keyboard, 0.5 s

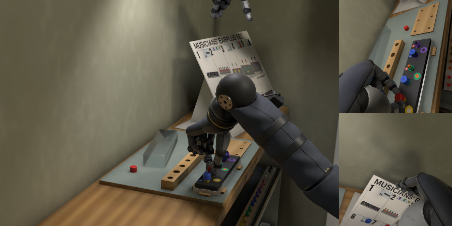R 174 102 1406, 0 100 0, -74 0 68, 96, tips 15 -12 123, 21 106 124, 4 106 125, -13 107 122, -28 104 102. L 100 392 1000, -2 100 5, 36 5 -93, 3, tips 15 -35 124, 16 -60 125, 7 -45 63, -10 -43 56, -22 -42 51. Camera 446, 1 27 96, 100 -3 0

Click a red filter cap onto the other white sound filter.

L> d1 f2 x3
